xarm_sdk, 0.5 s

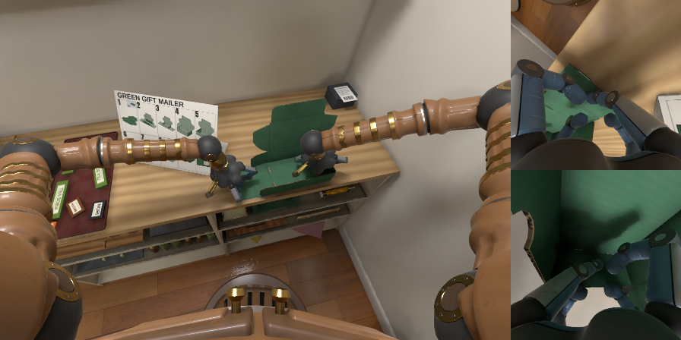R 645 -267 40, 35 -35 -87, 91 -8 40, 8, tips 0 7 175, 35 0 133, 0 34 132, -36 1 128. L 551 84 5, 8 -26 -96, -27 92 -27, 2, tips 0 -12 168, 34 0 132, 0 -34 133, -34 0 132. Base. Head 1 57. Camera 100 3 824, 54 1 -84, 2 -100 0
right.set_servo_cartesian([644.9, -267.4, 40.5, 155.4, 16.8, 77.3])
right.set_gripper_position(34)
right.move_thumb(0.0, 7.0, 174.6)
right.move_index(34.7, -0.1, 132.5)
right.move_middle(-0.2, 34.4, 131.9)
right.move_ring(-36.1, 1.3, 128.1)
left.set_servo_cartesian([550.9, 84.3, 5.3, -164.4, 0.3, -163.6])
left.set_gripper_position(9)
left.move_thumb(0.0, -12.3, 167.9)
left.move_index(33.8, 0.0, 131.9)
left.move_middle(0.2, -33.8, 132.5)
left.move_ring(-34.3, 0.1, 132.2)
base.move(0.0, 0.0, 0.0)
head.move(1.2, 57.3)

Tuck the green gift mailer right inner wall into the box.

right.set_servo_cartesian([650.0, -276.7, 27.5, 155.2, 17.0, 76.8])
right.set_gripper_position(83)
right.move_thumb(0.0, -4.2, 180.7)
right.move_index(34.7, -0.7, 132.4)
right.move_middle(-0.1, 34.2, 131.9)
right.move_ring(-32.5, -1.8, 130.9)
left.set_servo_cartesian([549.3, 89.6, -8.9, -166.2, 0.0, -163.4])
left.set_gripper_position(221)
left.move_thumb(0.0, 36.8, 190.6)
left.move_index(33.9, -0.1, 131.8)
left.move_middle(0.3, -34.4, 133.2)
left.move_ring(-34.4, 0.2, 132.1)
base.move(0.0, 0.1, 0.0)
